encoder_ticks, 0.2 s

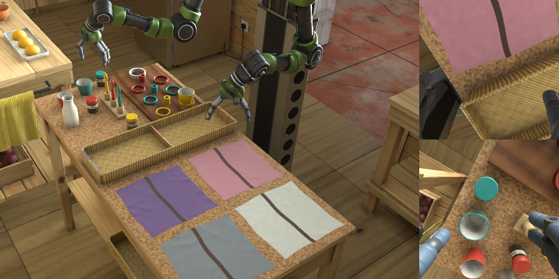R joints 13 19 97 -25 -84 -143, 590 -390 154, 0 0 -100, -58 82 1, 94, tips 0 -56 145, 12 55 147, -12 55 147. L joints 12 -29 139 28 -77 139, 338 222 126, 5 -1 -100, 86 -51 5, 126, tips 0 75 145, 12 -74 147, -12 -74 147. Torso joints 665. Base. Camera 1288 1381 1183, -47 -63 -61, -82 58 3
2201,2261,3151,1763,1090,417,94,0,-56,145,12,55,147,-12,55,147,2186,1723,3632,2361,1170,3631,126,0,75,145,12,-74,147,-12,-74,147,665,0,0,2048

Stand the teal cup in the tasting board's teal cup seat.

2195,2298,3055,1752,1142,455,95,0,-57,145,12,56,147,-12,55,147,2186,1723,3632,2361,1169,3631,126,0,75,145,12,-74,147,-12,-74,147,665,0,0,2048
